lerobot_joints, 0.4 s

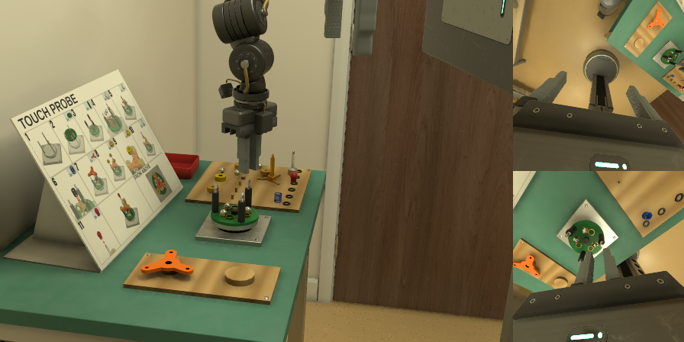R joints 80 51 -111 118 -67 -18 26, 399 -328 123, 0 1 -100, -78 -62 -1, 19. L joints 128 22 -96 132 -71 31 -156, 366 129 452, 0 0 -100, 0 -100 0, 110. Torso joints 929. Camera 638 967 592, -18 -92 -34, -98 18 3
{"right_j1.pos": 80.0, "right_j2.pos": 50.6, "right_j3.pos": -110.7, "right_j4.pos": 117.6, "right_j5.pos": -66.7, "right_j6.pos": -18.4, "right_j7.pos": 25.7, "right_grip.pos": 17, "left_j1.pos": 128.0, "left_j2.pos": 21.7, "left_j3.pos": -96.4, "left_j4.pos": 132.5, "left_j5.pos": -70.5, "left_j6.pos": 31.0, "left_j7.pos": -155.7, "left_grip.pos": 100, "t1.pos": 929.0}

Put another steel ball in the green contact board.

{"right_j1.pos": 78.2, "right_j2.pos": 63.4, "right_j3.pos": -112.6, "right_j4.pos": 110.1, "right_j5.pos": -59.8, "right_j6.pos": -15.8, "right_j7.pos": 12.0, "right_grip.pos": 20, "left_j1.pos": 128.0, "left_j2.pos": 21.9, "left_j3.pos": -96.4, "left_j4.pos": 132.6, "left_j5.pos": -70.5, "left_j6.pos": 31.0, "left_j7.pos": -155.8, "left_grip.pos": 100, "t1.pos": 928.9}
